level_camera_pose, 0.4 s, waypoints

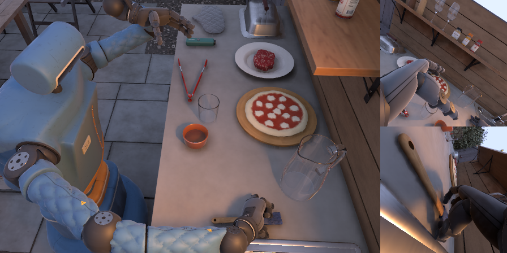R 224 833 337, 67 74 4, 10 -15 98, 29, tips 17 15 108, 27 78 109, 6 44 73, -13 40 66. L -49 501 795, 56 34 -76, -80 0 -60, 96, tips 17 13 122, 29 -106 124, 6 -107 125, -18 -107 121. Camera 840, 0 77 64, 100 0 0
R556708334567574504510485598029t500500500i500500500m500500500r500500500 L488625449556534424420500440096t500500500i500500500m500500500r500500500

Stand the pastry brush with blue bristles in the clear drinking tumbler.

R557709334567574505509485598029t500499500m500500501
